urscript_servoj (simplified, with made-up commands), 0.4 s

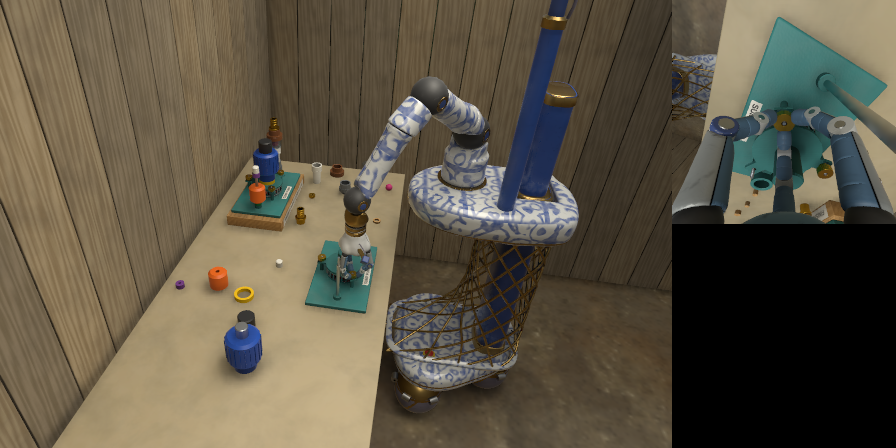R joints -58 50 -13 100 19 31 39, 375 354 71, 0 0 -100, 100 -10 0, 19, tips 0 -18 146, 16 9 145, -14 8 146. Torso joints 594. Base. Camera 293 1491 1042, 10 -81 -57, -99 -14 3
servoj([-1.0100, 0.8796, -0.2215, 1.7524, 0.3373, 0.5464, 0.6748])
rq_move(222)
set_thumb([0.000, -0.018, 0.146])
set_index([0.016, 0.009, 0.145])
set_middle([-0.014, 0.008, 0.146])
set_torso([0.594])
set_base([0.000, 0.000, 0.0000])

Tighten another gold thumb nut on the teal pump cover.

servoj([-1.1181, 0.9034, -0.3597, 1.7545, 0.5270, 0.5788, 1.1528])
rq_move(248)
set_thumb([0.000, -0.004, 0.139])
set_index([-0.001, -0.001, 0.136])
set_middle([0.004, -0.003, 0.135])
set_base([0.000, 0.000, 0.0001])
